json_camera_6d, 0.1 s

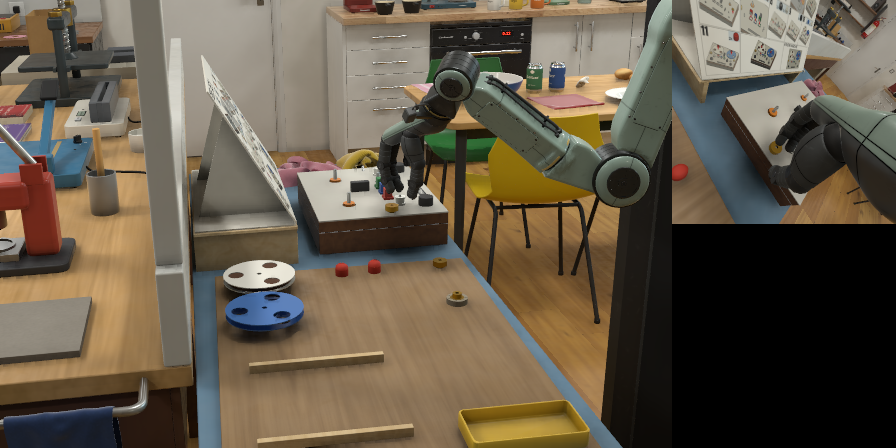R 130 -72 1725, 2 94 34, -57 -27 78, 33, tips 19 30 148, 30 82 150, 8 82 150, -13 48 79. Base. Camera 656, -2 -94 -34
{"arm": {"position": [0.130, -0.072, 1.725], "rotation": [-0.824, 0.208, -0.527, -0.567, -0.271, 0.778], "gripper": 0.033, "thumb": [0.019, 0.030, 0.148], "index": [0.030, 0.082, 0.150], "middle": [0.008, 0.082, 0.150], "ring": [-0.013, 0.048, 0.079]}, "base": [0.000, 0.000, 0.000]}

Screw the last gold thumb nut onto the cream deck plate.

{"arm": {"position": [0.138, -0.066, 1.713], "rotation": [-0.725, 0.248, -0.643, -0.689, -0.235, 0.686], "gripper": 0.033, "thumb": [0.019, 0.030, 0.148], "index": [0.030, 0.082, 0.150], "middle": [0.008, 0.083, 0.150], "ring": [-0.013, 0.048, 0.079]}, "base": [0.000, 0.000, 0.000]}
